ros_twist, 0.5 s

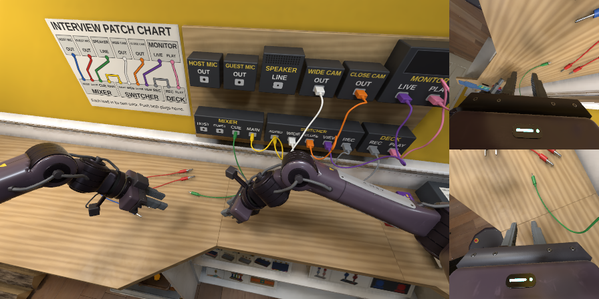R 445 -25 100, 26 46 -85, 87 -50 -1, 30. L 455 176 138, 12 -60 -79, 92 37 -15, 31. Base. Head -2 44. Camera 137 0 655, 72 -3 -70, -4 -100 0

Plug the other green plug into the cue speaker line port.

right_twist: {linear: {x: 0.000, y: -0.002, z: 0.000}, angular: {x: 0.00, y: 0.00, z: 0.00}}
right_gripper: {position: 0.030}
left_twist: {linear: {x: 0.000, y: -0.002, z: 0.000}, angular: {x: -0.01, y: 0.00, z: 0.00}}
left_gripper: {position: 0.031}
cmd_vel: {linear: {x: 0.012, y: 0.102}, angular: {z: 0.001}}
head: {pan: 0.00, tilt: 0.00}
